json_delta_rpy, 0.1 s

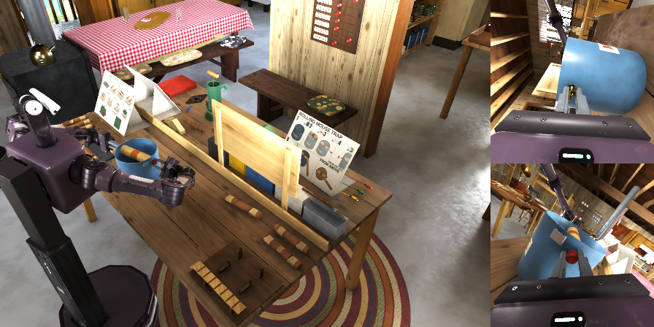R 448 -112 151, -2 100 0, 77 1 63, 21. L 445 147 150, 1 -100 0, -11 0 -99, 12. Base. Camera -561 -1301 1339, 65 42 -63, 53 -85 -1

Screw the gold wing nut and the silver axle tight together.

{"right": {"grip": 0.00}, "left": {"position": {"x": 0.0, "y": -2.2, "z": 0.0}, "grip": 0.00}}
